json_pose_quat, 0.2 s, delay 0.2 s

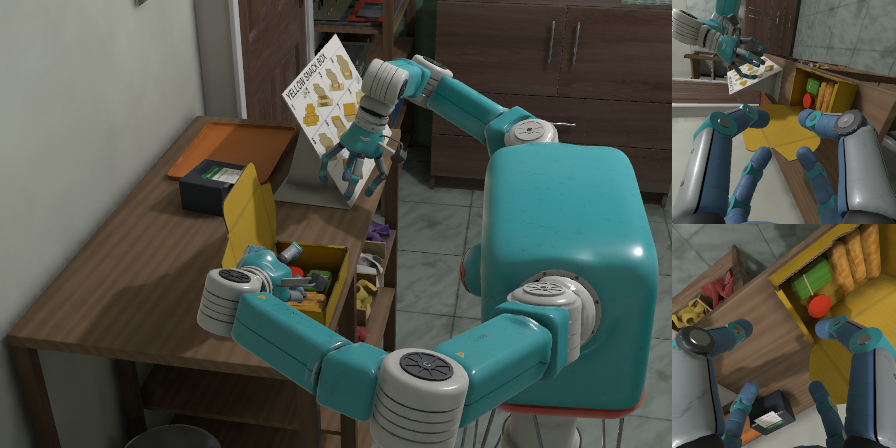R 397 -200 185, 32 13 -94, 93 15 33, 73, tips 0 -43 123, 43 0 123, 0 43 123, -43 0 123. L 430 199 250, -9 -93 -36, -79 29 -53, 38, tips 0 26 123, 26 0 123, 0 -25 123, -26 0 123. Base. Camera 158 1238 953, 15 -85 -51, -99 -17 -2
{"right": {"position": [0.397, -0.200, 0.185], "rotation": [0.081, 0.632, 0.755, 0.152], "gripper": 0.073, "thumb": [0.000, -0.043, 0.123], "index": [0.043, 0.000, 0.123], "middle": [0.000, 0.043, 0.123], "ring": [-0.043, 0.000, 0.123]}, "left": {"position": [0.430, 0.199, 0.250], "rotation": [0.287, 0.343, -0.750, 0.488], "gripper": 0.038, "thumb": [0.000, 0.026, 0.123], "index": [0.026, 0.000, 0.123], "middle": [0.000, -0.025, 0.123], "ring": [-0.026, 0.000, 0.123]}, "base": [0.000, 0.000, 0.000]}

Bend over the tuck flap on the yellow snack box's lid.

{"right": {"position": [0.397, -0.200, 0.152]}, "left": {"position": [0.430, 0.199, 0.218], "rotation": [0.288, 0.343, -0.749, 0.489], "thumb": [0.000, 0.025, 0.123]}}
